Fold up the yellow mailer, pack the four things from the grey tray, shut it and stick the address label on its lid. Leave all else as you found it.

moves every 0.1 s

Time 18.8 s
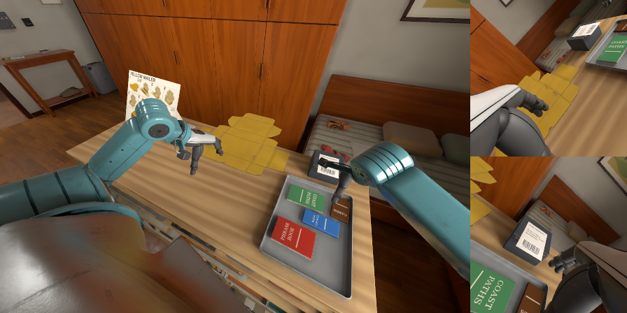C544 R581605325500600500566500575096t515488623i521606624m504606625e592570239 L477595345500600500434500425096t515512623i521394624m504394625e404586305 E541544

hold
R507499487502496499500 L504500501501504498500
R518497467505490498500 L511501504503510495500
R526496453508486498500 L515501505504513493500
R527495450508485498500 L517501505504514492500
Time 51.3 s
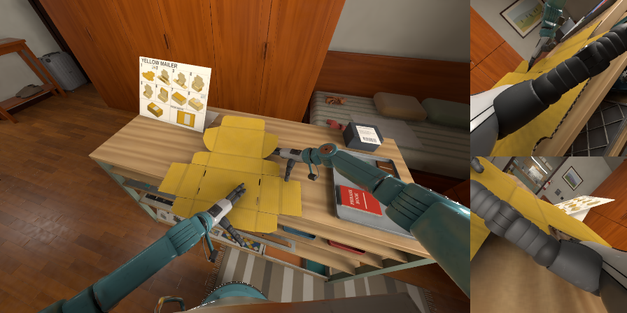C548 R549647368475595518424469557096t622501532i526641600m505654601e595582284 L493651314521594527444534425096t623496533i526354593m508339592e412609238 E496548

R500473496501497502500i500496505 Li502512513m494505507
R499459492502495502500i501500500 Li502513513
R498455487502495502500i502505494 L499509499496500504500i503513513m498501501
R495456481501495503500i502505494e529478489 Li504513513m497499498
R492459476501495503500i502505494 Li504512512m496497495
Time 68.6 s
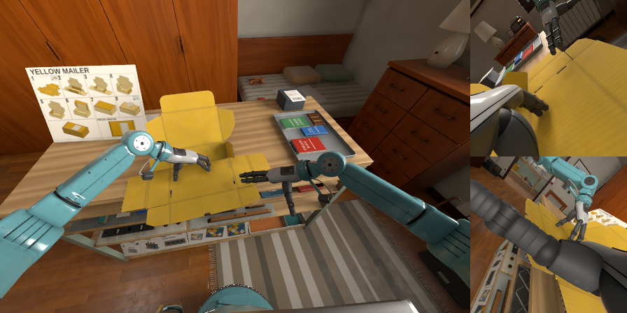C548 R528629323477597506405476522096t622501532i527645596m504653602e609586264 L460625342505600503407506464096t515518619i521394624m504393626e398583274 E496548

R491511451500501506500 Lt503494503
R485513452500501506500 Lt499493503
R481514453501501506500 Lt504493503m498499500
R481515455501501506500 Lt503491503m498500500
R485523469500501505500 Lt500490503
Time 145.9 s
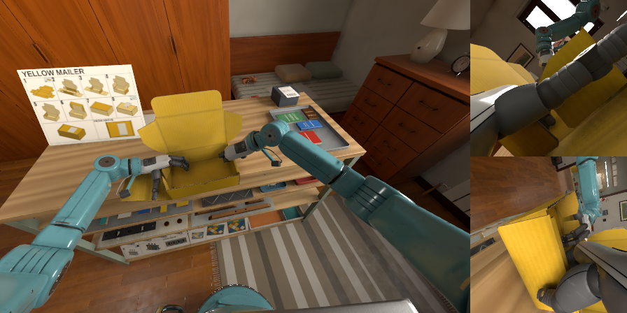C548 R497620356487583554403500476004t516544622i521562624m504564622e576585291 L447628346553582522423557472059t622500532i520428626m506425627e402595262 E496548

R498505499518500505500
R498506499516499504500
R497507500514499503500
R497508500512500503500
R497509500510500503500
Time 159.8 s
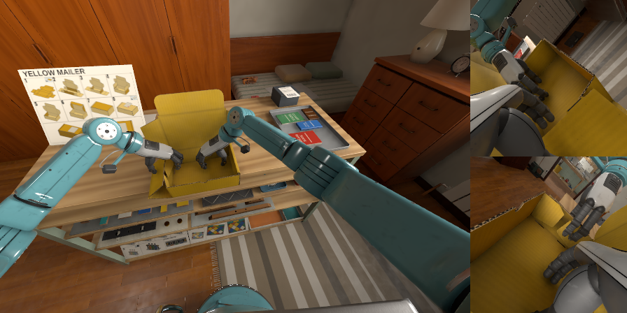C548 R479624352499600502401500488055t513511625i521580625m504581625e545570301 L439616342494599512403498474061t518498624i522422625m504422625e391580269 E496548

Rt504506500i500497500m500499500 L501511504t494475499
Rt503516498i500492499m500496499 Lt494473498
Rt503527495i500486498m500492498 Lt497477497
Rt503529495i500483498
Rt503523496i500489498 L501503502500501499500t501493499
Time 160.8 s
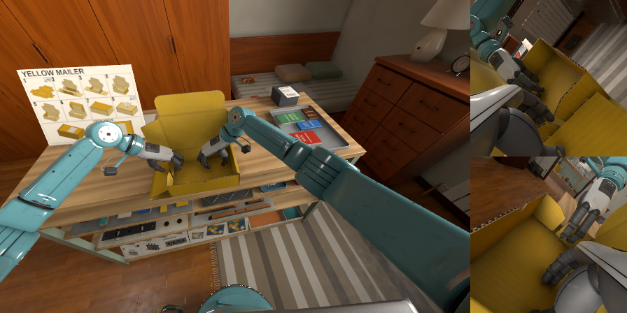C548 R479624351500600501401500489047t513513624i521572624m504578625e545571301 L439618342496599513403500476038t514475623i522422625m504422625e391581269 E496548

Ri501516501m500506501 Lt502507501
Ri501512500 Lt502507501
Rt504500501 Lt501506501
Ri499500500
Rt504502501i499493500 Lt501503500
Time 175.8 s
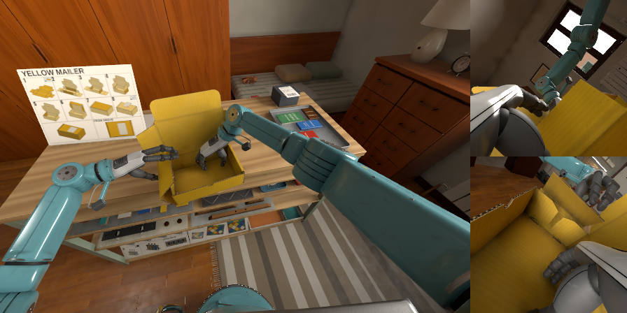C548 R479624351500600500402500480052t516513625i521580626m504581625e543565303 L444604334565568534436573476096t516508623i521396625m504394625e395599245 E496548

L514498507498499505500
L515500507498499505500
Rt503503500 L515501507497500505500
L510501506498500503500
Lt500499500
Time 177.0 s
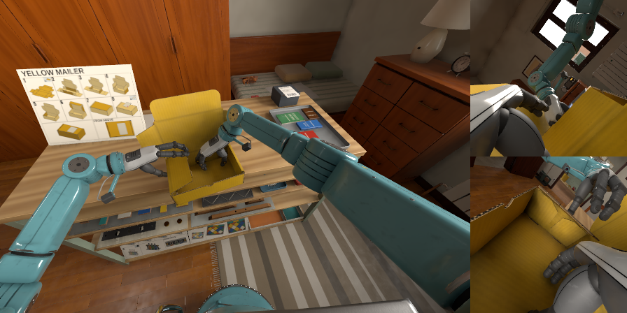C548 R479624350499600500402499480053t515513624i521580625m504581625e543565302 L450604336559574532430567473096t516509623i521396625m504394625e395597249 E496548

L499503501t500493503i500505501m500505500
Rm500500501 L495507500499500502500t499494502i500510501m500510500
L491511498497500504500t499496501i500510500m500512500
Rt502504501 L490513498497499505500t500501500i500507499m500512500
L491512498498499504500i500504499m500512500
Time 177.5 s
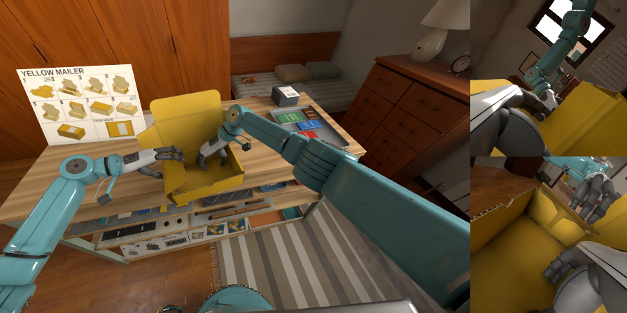C548 R479624350499600500402499480052t515513624i521580625m504581625e543565302 L447608335555578531427563471083t515505625i521408626m504407625e393596247 E496548

L494507499499500503500i500495500
L497504501499500503500t500492501i500502500m500499500
L501503503498500506500m500496500
Rt501504500 L503503504497500510500m500497500
L505503505496501512500t500494500i500504500m500501500e491487512
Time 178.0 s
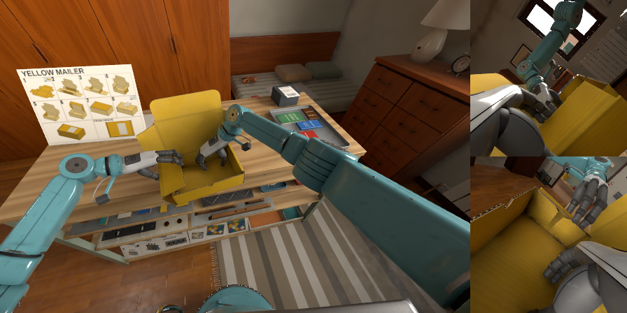C548 R479624351500600500402500480052t516513625i521580625m504581625e543565303 L446610335546584529421554470076t516501625i521411626m504409625e391594248 E496548

L505503505495501514500t499494500i500504500m500503500
L504504504495501514500t499493500i500505500m500504500
L503505504496501514500t499492500i500507500m500506500
L502507504496500515500t499491501
Rm500499501 L502507504496500515500t499489500i500507500m500508499
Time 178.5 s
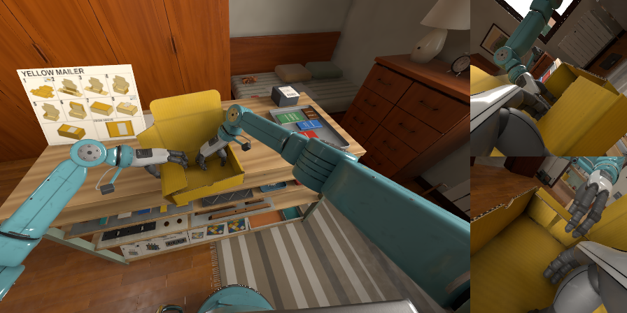C548 R479624351500600500402500480052t515513625i521580625m504581625e543565303 L447612336523595521410530468070t516498625i521414625m504412625e388588256 E496548

L502506504496500515500t499487500i500508500m500506499
L502508505495500514500t498487500i500509500m500505500
L500510505495499514500t498486499i500512499m500505500
L495511504495499512500t497485499i500513499m500505500
L490512500497500507500t497485499i500513499
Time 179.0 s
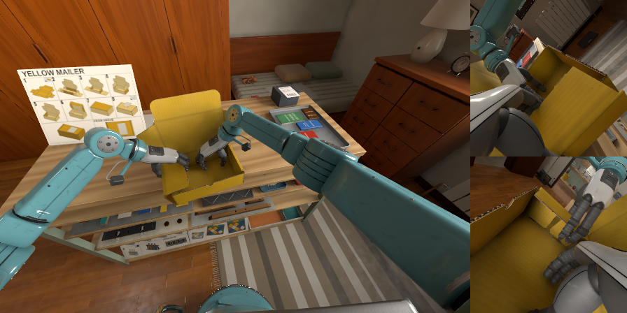C548 R479624351499600501402500480052t515513625i521580625m504581625e543565303 L446615337498599514406503465058t518492625i521417625m504420625e390584264 E496548

L488511498498500503500t497485500
L492509499t497485499i500510500m500501500
Rm500499500 Lt497485499i500511500m500501500
Lt497485499i499513500m500502500
Ri500499499
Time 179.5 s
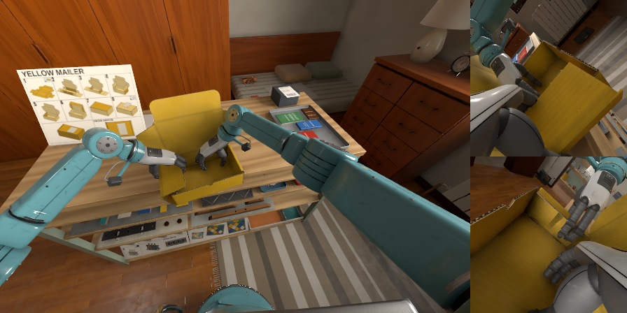C548 R478624351500600501402500480052t515514624i521581625m504581625e543565303 L444616336496599513407501464053t517488624i521418624m504423625e389584263 E496548

Rt501503500 L496507501500501499500t499491500i500509500
L498505501501502496500t500498500i501502500m500499500
L500503501502502493500t500501500i501499500m500498500
Ri500501501m500498501 L502500501502502491500t500501500i500499500m500497500
L503498501503501490500t500501500i500498500m500497500
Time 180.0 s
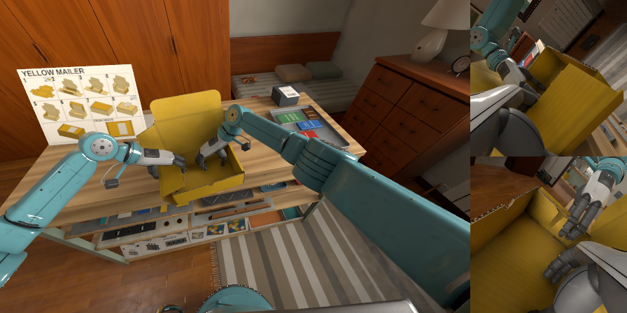C548 R479624350500600501402500480052t515513624i521579625m504580625e543565303 L445616336505599516407511465059t517492624i521416624m504421625e388585261 E496548

L504497501503501490500i500498500m500496500
Ri500502501 L503496501503501489500t499505500i500493500m500490500
L499495500504501486500t499512500i500488501m500485501
Ri500503501 L495494499505500484500t499519499i500483501m500482501
L493494498506500483500t499520495i500486499m500483500
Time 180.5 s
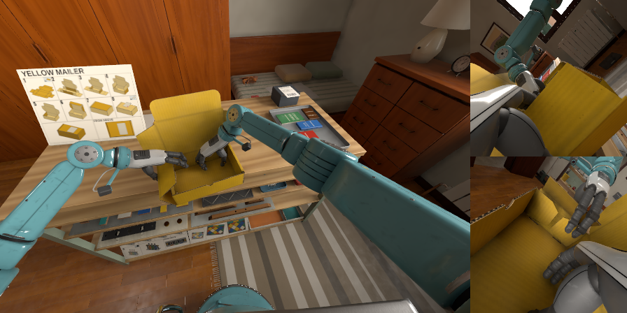C548 R479624350499600500402499480051t515513624i521579626m504581625e543565303 L445612335529593523412535468094t516509624i521397625m504402626e387588254 E496548

L493494498506500482500t499515495
Ri500504500 L493494498506500482500t500504499
L492495498506500482500t500496502i500497499m500498500
L492494498506501482500
Rt500503500 L494494498506501483500t500494502
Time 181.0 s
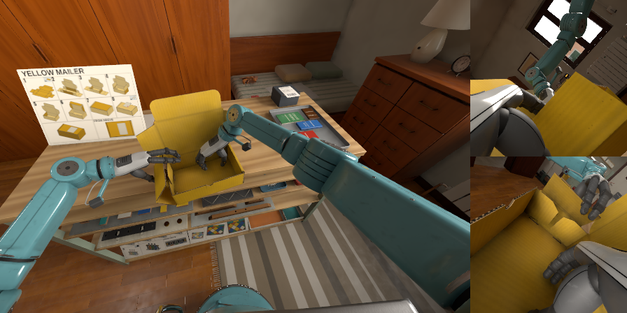C548 R479624351499600500402499480051t515513624i521579625m504581625e543565303 L442607334558575532429566474096t515514622i521396625m504394625e390594246 E496548

Ri501504500 L496494499506500485500
Ri501505500 L500494501504500489500t500497501
L509494505
Rm500498500 L516494508499500501500t501498501
Ri500504500 L519496509
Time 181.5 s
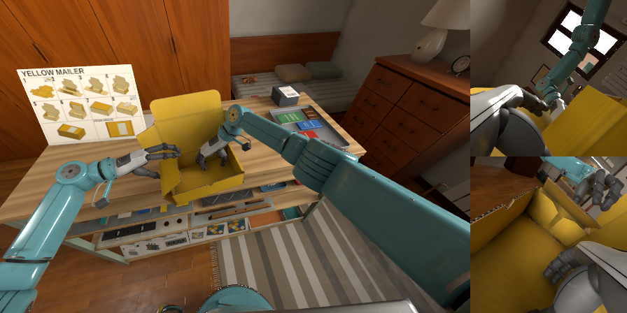C548 R479624351500600500402500480052t515513624i521580625m504581625e543565303 L446603335566567535437574477096t515513623i521396625m504394625e394598246 E496548

L516499507499500502500
L510501505t501497501
hold
hold
Rm500497501
L499502501t500499500i500505501m500505500
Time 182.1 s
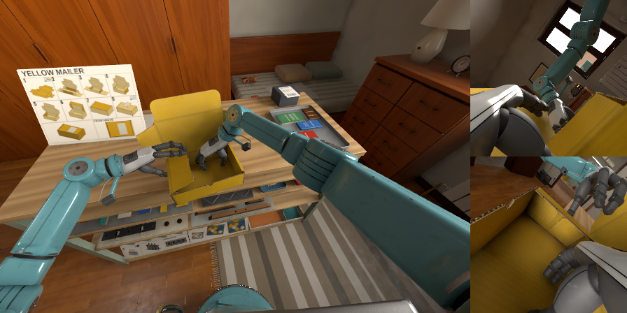C548 R479624351500600500402500480052t515513624i521581625m504581625e543565303 L450603336565568535436573477096t515512623i521396625m504394625e395598248 E496548

L498504501t500501500i500510501m500510500
L497505501i500510500m500512500
Ri499502501 L497506500i500507499m500512500
L497506500i500508499m500512500
Ri499501501 L497505500500500499500i500511500m500512500
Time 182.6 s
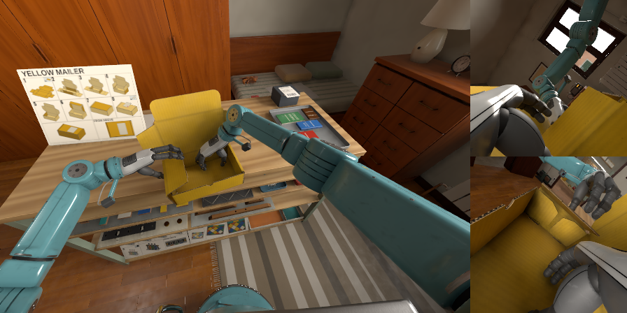C548 R479624350499600500402499480053t515513624i521582626m504580625e543565303 L448605336565568535436573477089t515514622i521410626m504410625e395598247 E496548

L497505501i500511500m500512500
Rm501498500 L496505501t500491503i500499500m500498500
Ri500501500 L496505500t500487504i500498500m500496500
Rt500504501 L497506500500500499500
L497506501t500490502i500501500m500501500
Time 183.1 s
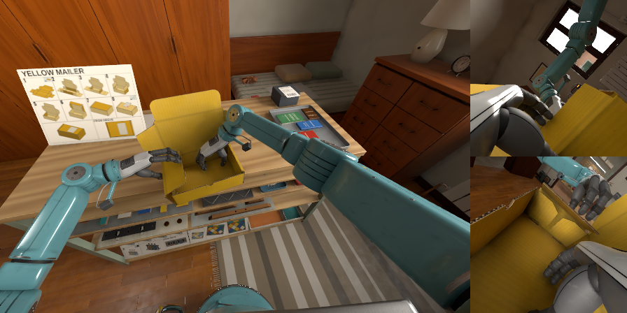C548 R479624350499600500402499480052t515513624i521582626m504580625e543565303 L446607335565567535437574477075t515505625i521415626m504414625e395599246 E496548

Ri500500499 L497506501
R500501502500500500500 L501500502i500501500
Rt500503500i500499500m500499500 L502499502t500497500i500502500
Lm500501500
Rt500499499m499501500 Lt500497500i500502500m500502500
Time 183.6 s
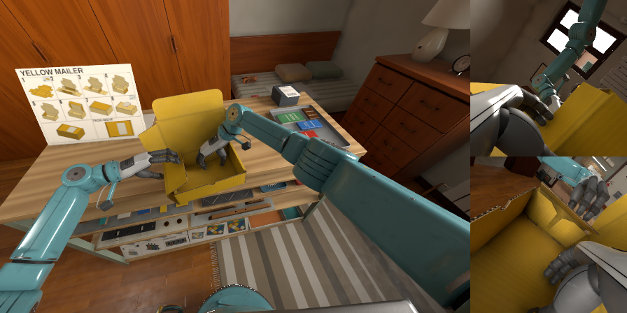C548 R479623350500600500402500480049t515516625i521581625m505579625e543565302 L446607334566567535437574477068t515500626i521417626m504416625e396599245 E496548

Ri500499500m499502500 L500500500
Lt500497500i500502500
R500504499t500499500 L500501500t500497500m500501500
R502510496t500499500 L499503499t500496500i500502500m500502500
R503514495500500499500t500499500e503504500 L498505499
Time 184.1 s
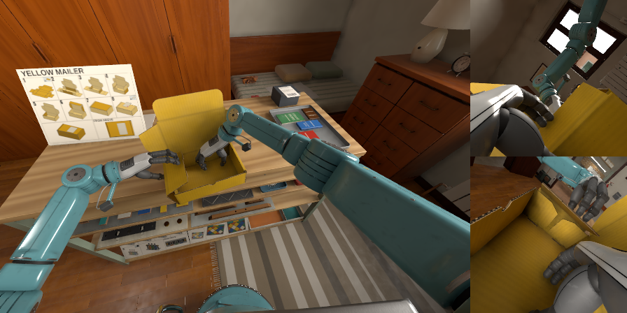C548 R479624350499600501402499480051t513514624i521580625m504580625e544566302 L446608334566567535437574477063t515497625i521419626m504419626e396599245 E496548

R503515496e501502500 Lt500496500i500502500
Rm501502500e500504499 Li500503500m500502500
Rt503500500 Lt501497500
Rt504500501i501501501 Li500503499m500502499
Ri501502501 Lt501496499i500503499m500502499
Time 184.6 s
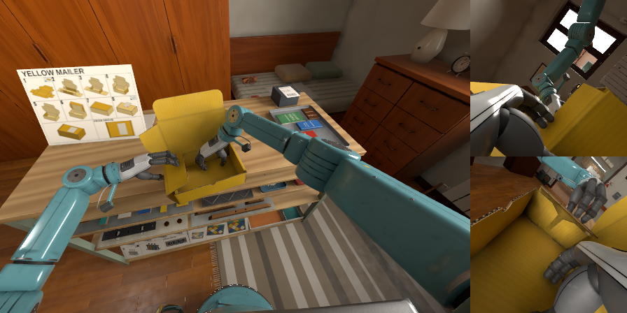C548 R478624350499600501402499480052t513513624i520579625m504581625e544565303 L446609334566567535437574477058t515495625i521422625m504421625e396599245 E496548

L500501501500500501500m500502500
Rt505500501i502502500m500499500 L500502502499499502500t501496500i500502500m500502500
L500502502499499502500t500494500i500504500m500504500
Rt506500501i502503500 L501502502499500502500t500494500i500505500m500504500
L502502502498500503500m500504500
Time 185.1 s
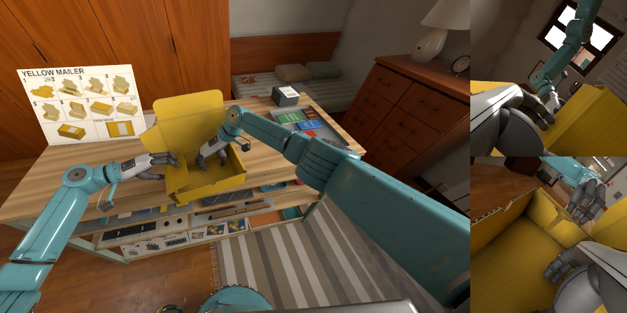C548 R479624350500600501402500480052t513513624i521580625m504581625e544565303 L446610335563569535435572476049t515491625i521427625m504426625e395599245 E496548

L503502502497500505500t500494500i500504500m500504500
Rt506500501i501502501 L503502502497499506500t500493500i500504500m500504500
Rt507500500 L503501503497499506500i500504500
Rm499499501 L503501503498500505500t501493500i500504500m500504500
Lt501493499i500505499m500504499
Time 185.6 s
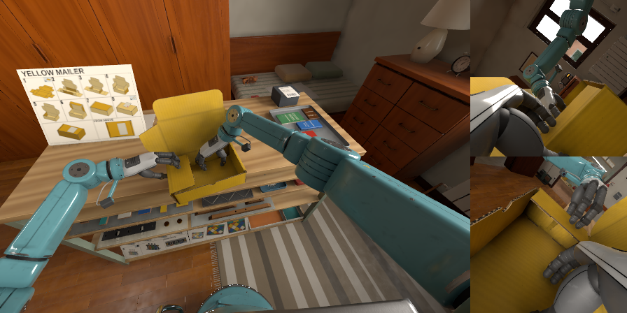C548 R478624350499600501402500480052t513513624i521580625m504580625e544565303 L447610335556577532428564472040t515486625i521432625m504431625e393596247 E496548

Rt508500500 Lt500493499
Rt508500501i501503501 Lt500493499i500504500m500504500
Rm500501500 Li500503500
Rt508501501 Lt500494499i500504500m500503500
Ri500503500 Lt500493500m500503500
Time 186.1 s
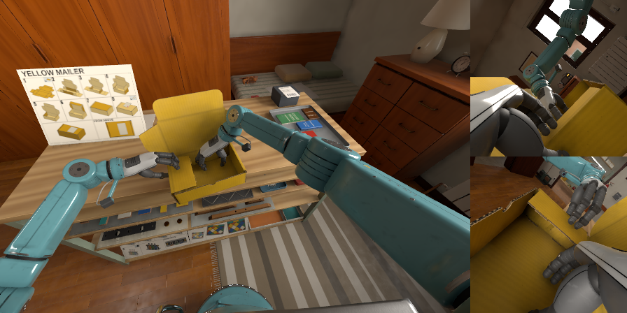C548 R479624350499600501402499480052t515513625i522580626m504581625e544565303 L447610335556577532428564472032t515483624i521436625m504435625e393596247 E496548

Ri500503500 Lt500494500
Rt508500500 L500501501t500496500
L501501502i500501500
Ri500503500m500499500 L503501504499500501500t500498499i500500501
L504502505498499504500
L504502505497499508500t500498500
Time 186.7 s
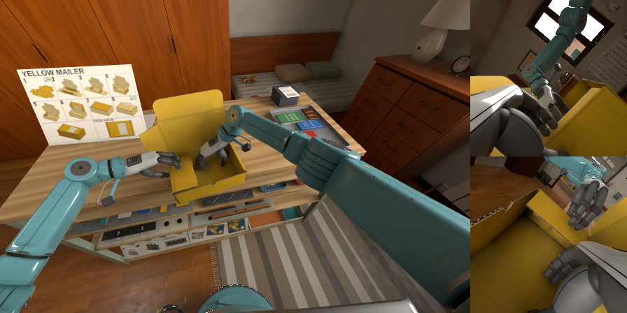C548 R479624350499600501402500480052t516513624i521580625m504581625e544565303 L448610336554578531427562471032t516483624i521436626m504436625e393596248 E496548

L504503505496500511500i500500499
L504504505495500513500t499499500
L504506504495500514500m500500501
Rt506500500 L504507504495501514500
L503508504495501514500
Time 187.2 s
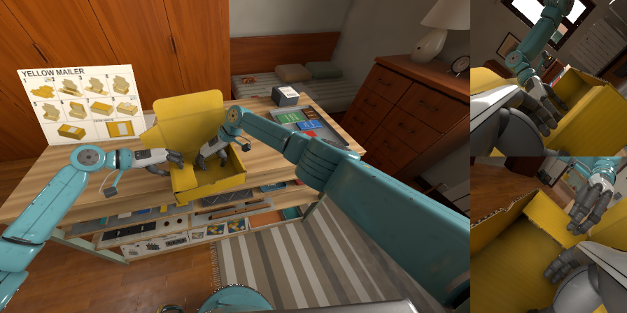C548 R479624350499600501402500480052t517513624i521580625m504581625e544565303 L449612337534591525415541467033t516484624i521436625m504436626e389590254 E496548

Rt505500501 L503508504496501513500
Rt504501501i501504501 L503508503496500513500m500501499
L502509503496500514500
Rt503500501 L502510504495500514500
Rm501499500 L502510504495500514500
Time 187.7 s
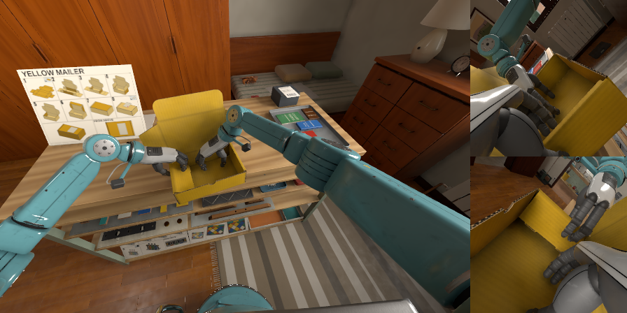C548 R479624350500600501402500480052t517514625i521580626m504580625e544565303 L449615338511598518408517466033t515484624i521436625m504436625e390586262 E496548

Rm501500500 L502508503496500511500
Rt502499500i501503500m500501500 Lt500498500
hold
hold
Rt501499500 L495507499499500502500t501491499i500505499m500502500
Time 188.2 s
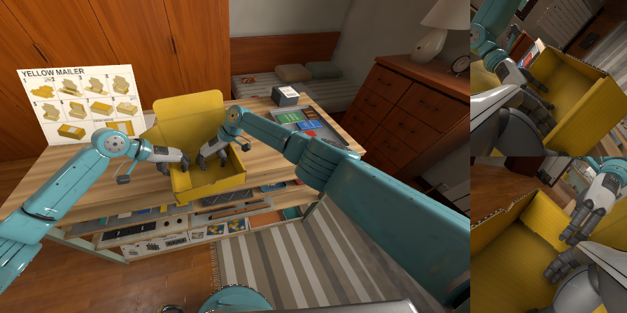C548 R479624350500600501402500480052t517513625i521580625m504580625e544565303 L450616339502599515407507465034t515484624i521436625m504436625e392585265 E496548

L491510498498500504500
L489511497498500505500m500503499
Rt500499500 L489509497498500504500t500496500i500504500m500503500
L492506498t499496500i500504500m500503500
R499501501500500500500 L499501501500500500500t499496500i500507499m500505499
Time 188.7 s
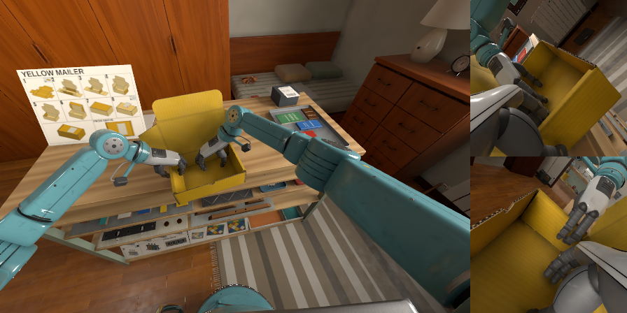C548 R478624350499600501402500480052t516514624i521581625m504581625e544565303 L446618337497599514406502465024t516475623i521436626m504436626e390584264 E496548

Lt500496499i500508498
Rt499499500 Lt500494499i499510498m500507498
Ri500499500 Lt501491498
Lt501490498
Rt499500500i500498500 Lt501488497i500509497m500505499
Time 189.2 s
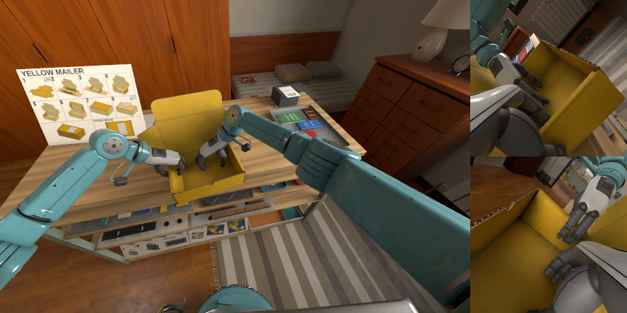C548 R478624350499600501402500480054t516513624i522583626m504581625e545565302 L446618337497599514406502465019t515474624i521441626m504441625e391584264 E496548

R502506500499500499500i500497500 L498505500499500501500t501487497
R504512500499500498500t498500500e495499499 L496508499t501486496i500510496m501506498
R505514500i500496500e497499500 L495509499498500502500t501485496
R505515500m500499500 Lt501484496i499511496
Ri500495500 Li499513496m500508497
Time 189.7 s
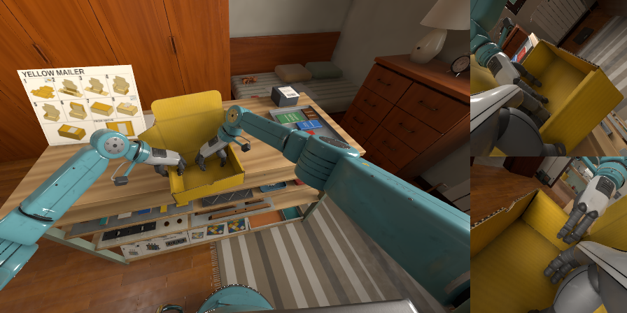C548 R478624350499600500402500481054t515513624i521583625m504581625e543564303 L446619338496599514406501465018t515473623i521440625m504440626e391584265 E496548

Ri500494500 Lt501484496
Rt499500501 Lt502483495i499515495m500509497
Ri500493500 Lt502482495
Lt502481494i499516494m501509496
Ri500492500 Lt502480494m501510496
Rm500499501 Lt502479493i500517493
Ri500491500 Lt502478493
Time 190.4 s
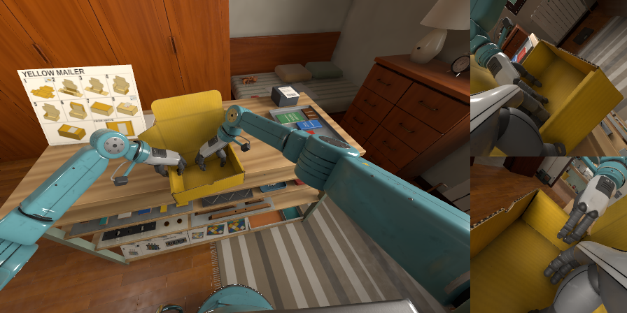C548 R478624350500600500402500481053t515513625i521583626m504580625e543564303 L446618338496599514406501465017t515472623i521440625m504440626e391584265 E496548

Lt503477492i499518493
Rt499500500i500491499
Lt503475491i498518492m500511495
hold
Ri499500500 Lt503473490i500520492
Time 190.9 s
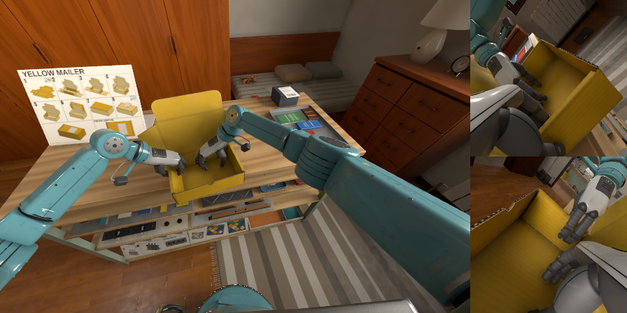C548 R478624350500600500402500480048t515514625i521574625m504581625e543564304 L446619338496599514406501465016t515472623i519441625m504441625e391584265 E496548

Ri500505501 L496508500499500501500
Ri500506501m501499501 Lt504471489i500521491m501512495
Ri501507501
Ri500508500
Ri500508500
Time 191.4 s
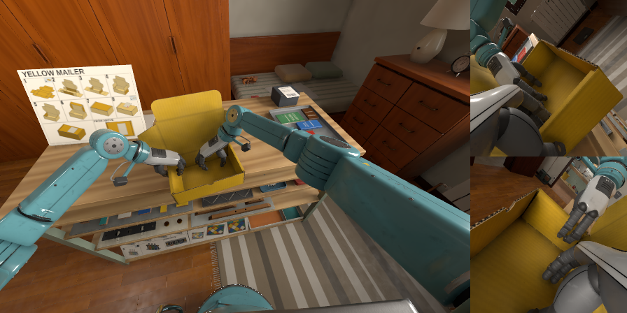C548 R478624350500600501402500480050t515514624i521577625m504581625e543564303 L446618338496599514406501465016t516472623i521441625m504441625e390584265 E496548

Ri500508500
Rt499498500
hold
Rt498498500i500501501m500498501
hold
Rt498498500i500500501
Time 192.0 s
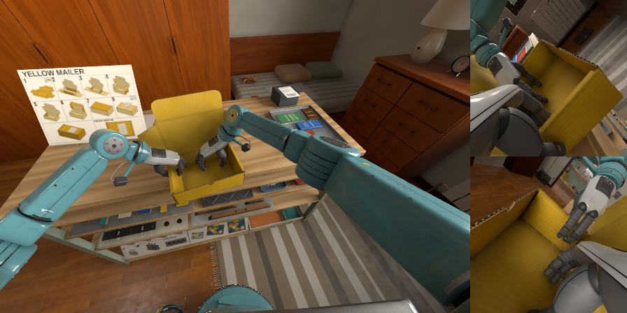C548 R478624350499600500402499481053t515514624i521583626m504581625e544564303 L446618338496599514406501465016t516472623i521441625m504441625e390584265 E496548

hold
Ri500499499m500498500 L496506500
Rt498498500 L496505499
Rm500498500 L497503500
Rt498498501i501498501 L497503500
